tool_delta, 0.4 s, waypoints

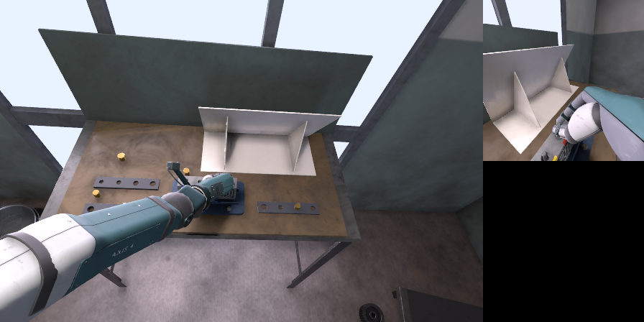R -18 639 407, -17 73 66, 97 0 24, 0, tips 16 38 124, 17 55 125, 6 45 62. Base. Camera 1638, 7 80 59, 100 -9 0

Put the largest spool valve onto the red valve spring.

R486500516500500500501t501508498i501491497m500500500 B500500500
